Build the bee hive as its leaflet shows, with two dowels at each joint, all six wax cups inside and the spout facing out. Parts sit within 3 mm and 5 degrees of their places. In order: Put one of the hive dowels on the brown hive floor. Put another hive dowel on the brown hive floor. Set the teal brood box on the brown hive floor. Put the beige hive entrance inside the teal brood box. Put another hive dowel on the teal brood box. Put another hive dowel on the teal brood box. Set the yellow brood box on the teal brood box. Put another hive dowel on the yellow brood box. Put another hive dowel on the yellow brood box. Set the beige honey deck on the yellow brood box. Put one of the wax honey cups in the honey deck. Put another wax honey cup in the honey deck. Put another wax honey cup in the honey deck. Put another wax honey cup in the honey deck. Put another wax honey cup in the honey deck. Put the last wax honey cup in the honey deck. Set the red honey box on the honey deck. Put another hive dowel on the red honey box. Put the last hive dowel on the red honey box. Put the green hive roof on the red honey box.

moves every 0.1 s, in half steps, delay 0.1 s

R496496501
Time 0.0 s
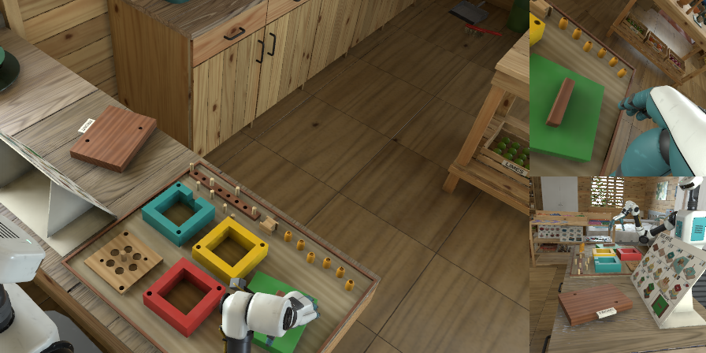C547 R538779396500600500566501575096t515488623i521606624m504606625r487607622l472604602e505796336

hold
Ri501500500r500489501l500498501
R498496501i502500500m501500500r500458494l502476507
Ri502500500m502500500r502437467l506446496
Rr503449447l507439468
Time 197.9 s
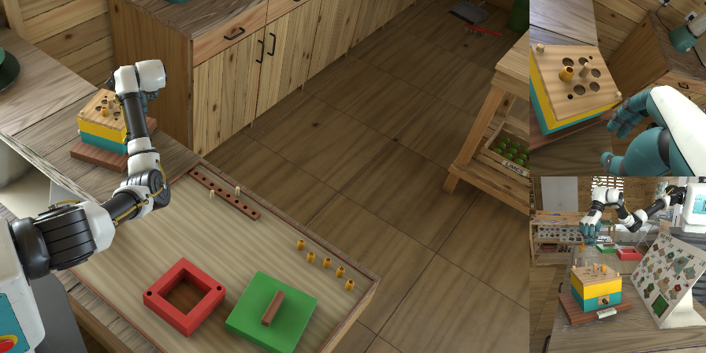C547 R442764552500600500470500595023t515527625i524566625m507566625r490540566l479539559e456749457

B467497462
B483498479
B494498490
B494494489
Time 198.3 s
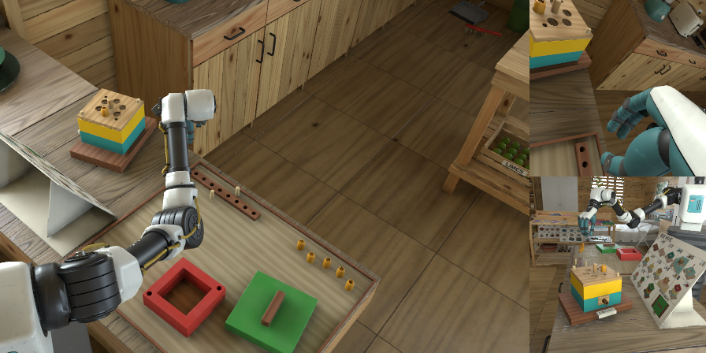C547 R472763531499600500482499598023t515527625i524566625m507566625r490540566l479539559e471749438

B487488479
B480483469
B475479462
B471477458
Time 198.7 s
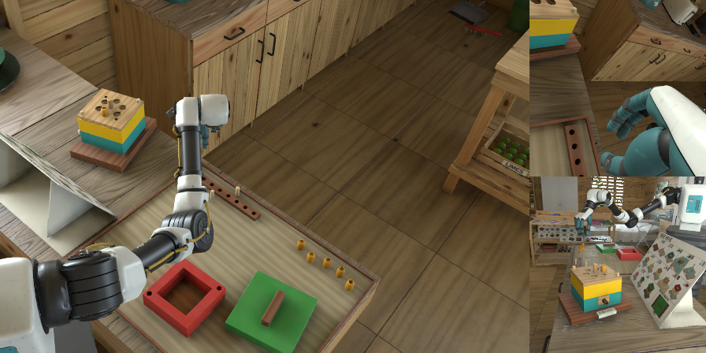C547 R487765526500600499488501599023t515527625i524566625m507566625r490540566l479539559e484749429

B470476456
B473478458
B476480462
B481484470
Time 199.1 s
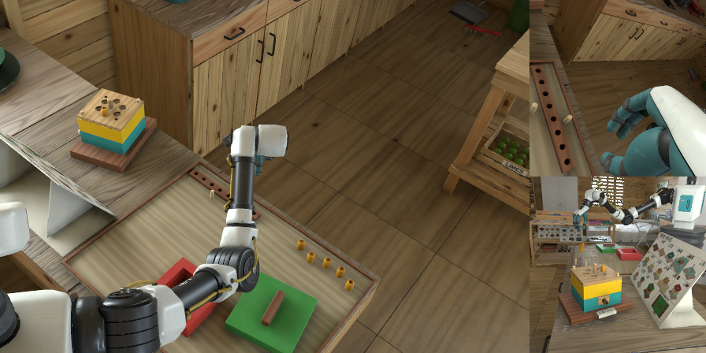C547 R524764502500600500501500600023t515527625i524566625m507566625r490540566l479539559e506749409

R496496501 B486488479
B493494489
hold
hold
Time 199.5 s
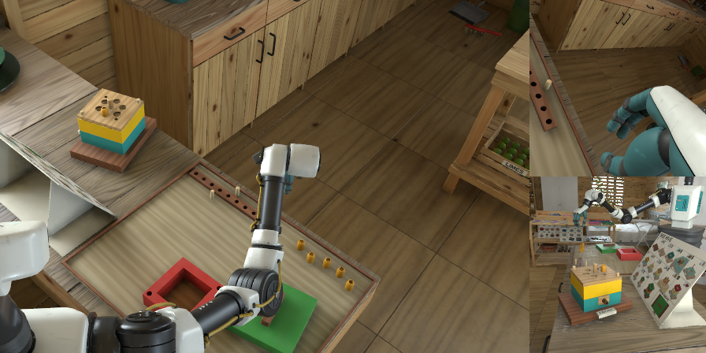C547 R541764489500600500507500600023t515527625i524566625m507566625r490540566l479539559e516749398

hold
hold
hold
hold
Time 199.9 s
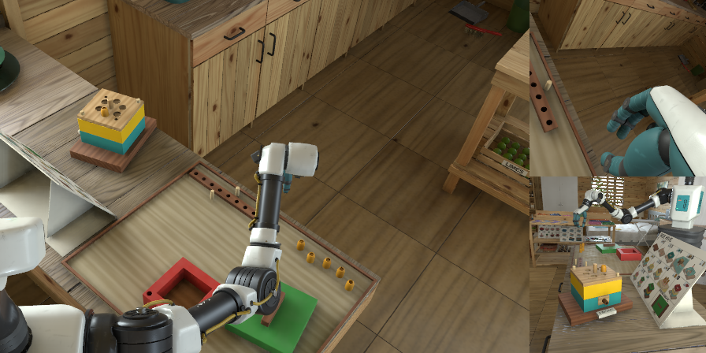C547 R540764491500600499507501600023t515527625i524566625m507566625r490540566l479539559e516749398

hold
hold
hold
hold
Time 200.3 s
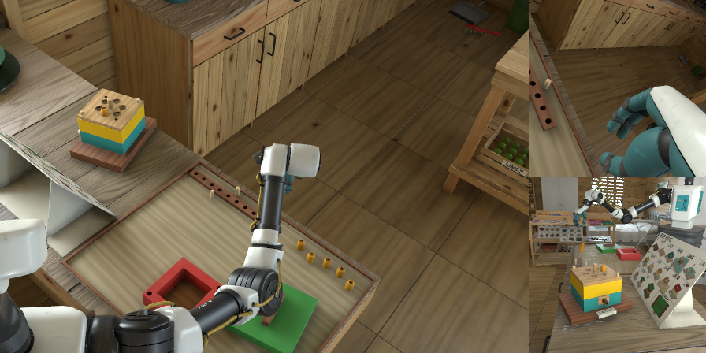C547 R541764490500600500507500600023t515527625i524566625m507566625r490540566l479539559e516749398

R526500472500506500500t500493500i499507500m500508500
R555508448500514500500
R564534443500522500500i500506500
R551564457500528500500
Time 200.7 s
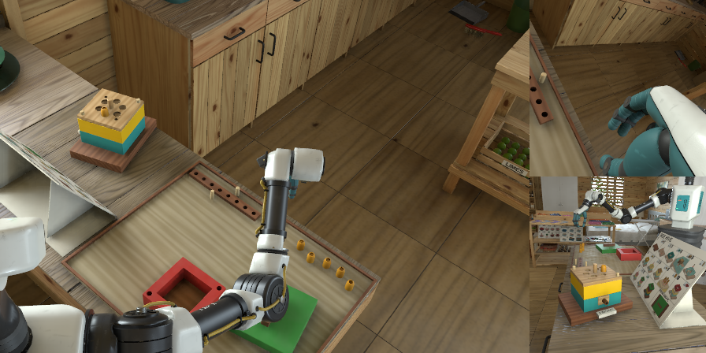C547 R546765486500600499512501599034t515523625i523571625m507572625r490540566l479539559e522749392

R532590472500532500500
R518602481500532500500
R511602488500528500500
R512594492500522498500
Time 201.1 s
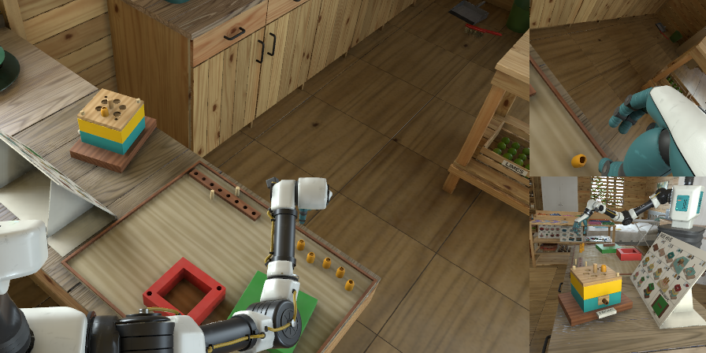C547 R554783479499600500533501594038t515521625i524573625m507574625r490540566l479539559e526755381

R509576494500514498500
R503554494500508500500
R499528496
hold
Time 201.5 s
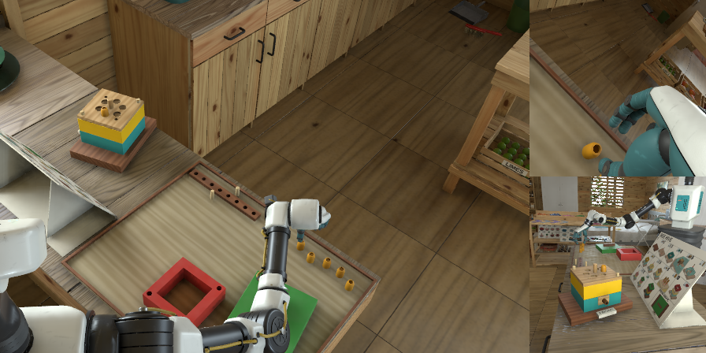C547 R556800478499600499544501590038t515521625i524573625m507574625r490540566l479539559e521761380

R498496498500500498500
hold
hold
R496514499
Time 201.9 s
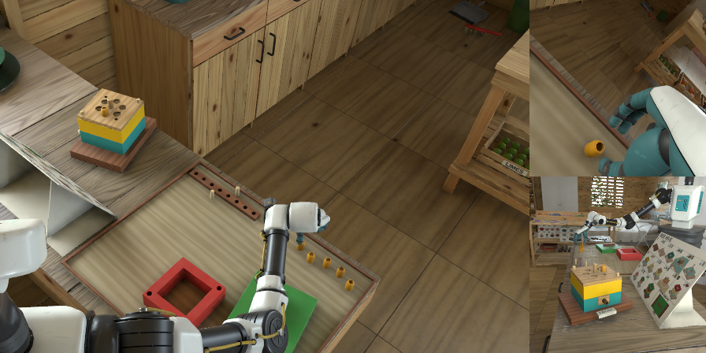C547 R556801478500600499544501590038t515521625i524573625m507574625r490540566l479539559e521762380

R496534501
R496542501
R498536500
R498526498
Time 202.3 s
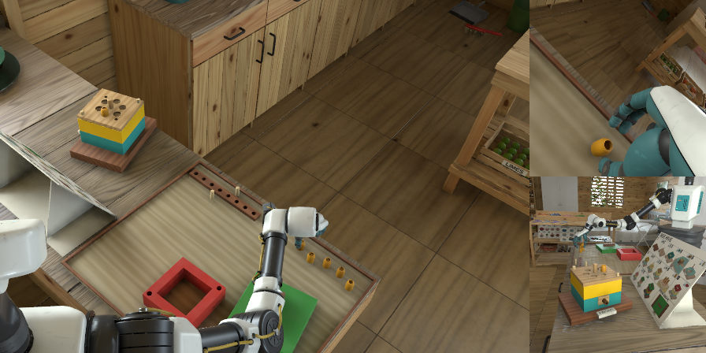C547 R556808478500600499544501590038t515521625i524573625m507574625r490540566l479539559e518763381

R498518498
R498508498
hold
hold
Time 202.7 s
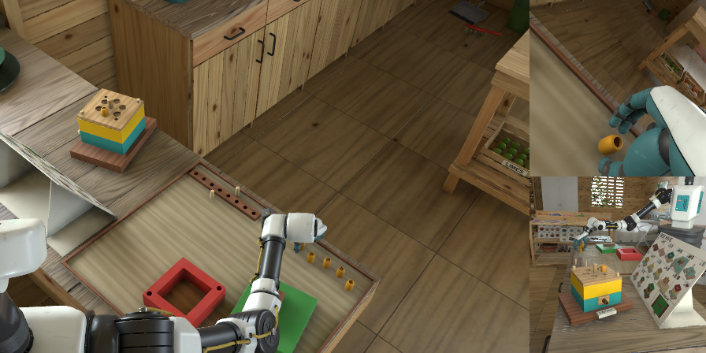C547 R556813478500600499544501590038t515521625i524573625m507574625r490540566l479539559e516764381

hold
Rt500506500i500496500m500495500
hold
Rt500506500i500496500m500495500
Rt500505500i500496500m500494500
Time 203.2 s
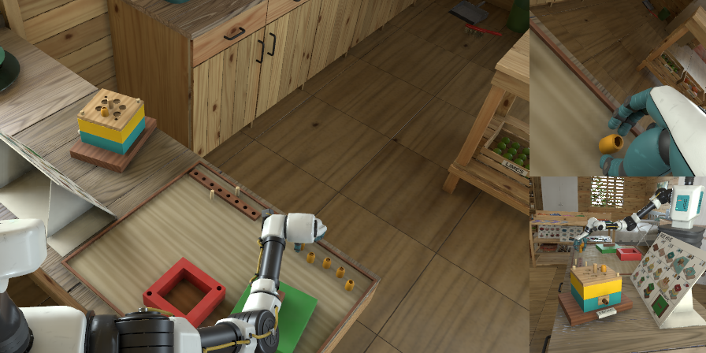C547 R556813478500600499544501590029t515526625i524570625m507569625r490540566l479539559e516764381

Rt500504500i500496500m500495500
Rt500504500i500496500m500494500
Rt500504500i500496500m500494500
Rt500505500i500495500m500494500
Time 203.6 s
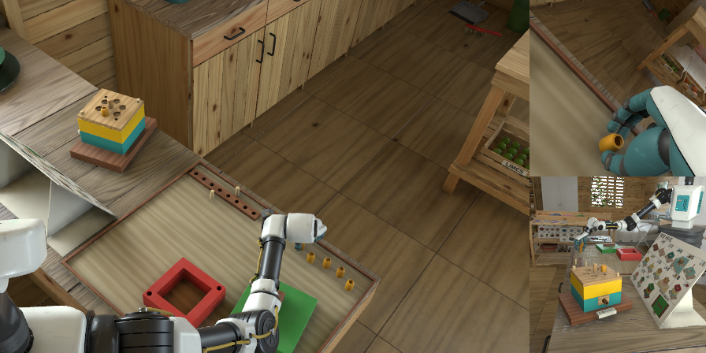C547 R556813478500600499544501590019t515530625i524565625m507563626r490540566l479539559e516764381

R498494500t500500499i500495500m500500499
R498490498i500495500
R498482498t500503499i499500500m499497499
R498472498t500509498i499499499m499494499
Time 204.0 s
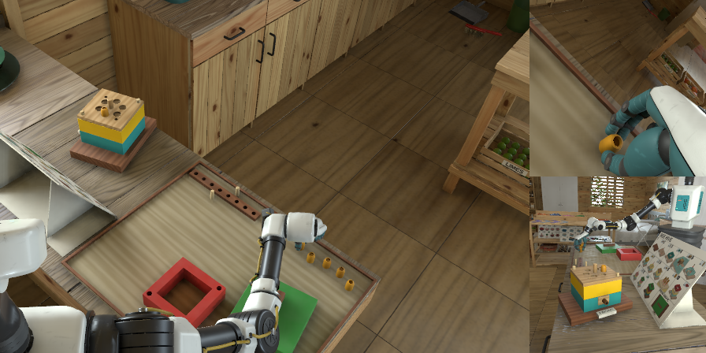C547 R556812478500600499544500590017t515529624i524561626m507562625r490540566l479539559e517764381

R498462500t501512498i499498499m500494499r500500497l500500497
R500442500500504500500i500496499
R500422500500510500500m500494498r500500497l501500497
R498410498500520500500r500500497l501501498
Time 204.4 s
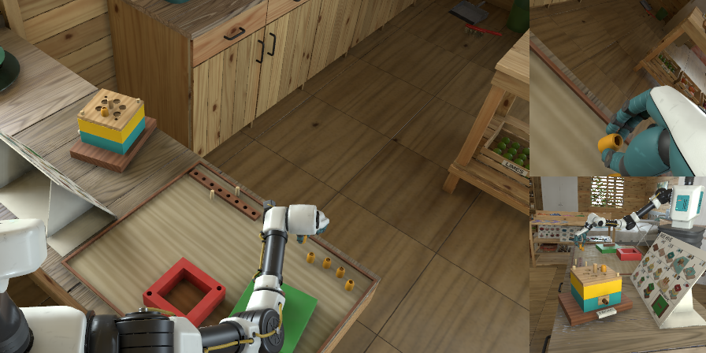C547 R556803479500600499546500589014t516532625i524562625m507561626r490540563l479539557e519763381

R496408497500530500500t500509497m499493497l501501498
R498410498500536500500t500510497r500500497l500500498
R500412498500538500500t500511497i499495499m500493497r500501497l500500498
R504412501500538500500t500513497i499495498m500492497l500500498
